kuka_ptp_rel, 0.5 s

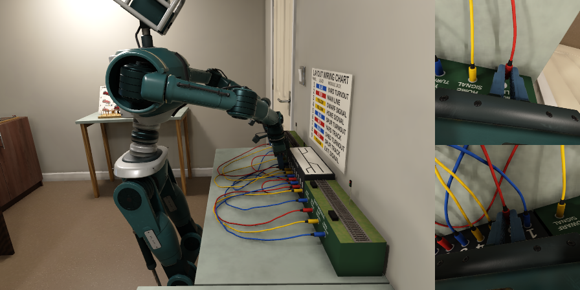R joints 76 -6 -108 58 -101 58 -109, 508 100 51, 17 13 -98, 0 99 14, 11. L joints 74 61 -103 76 -95 53 -161, 507 431 49, 17 0 -99, -1 100 0, 11. Torso joints 469. Base. Camera 324 -1049 508, -6 95 -30, 100 5 -5

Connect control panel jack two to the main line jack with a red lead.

R: PTP_REL {A1 -0.24, A2 -0.53, A3 0.30, A4 -1.81, A5 0.56, A6 0.01, A7 -1.48}
R: GRIP(0.0)
L: PTP_REL {A1 0.05, A2 -0.72, A3 0.17, A4 -0.80, A5 0.22, A6 0.25, A7 -0.16}
L: GRIP(0.0)
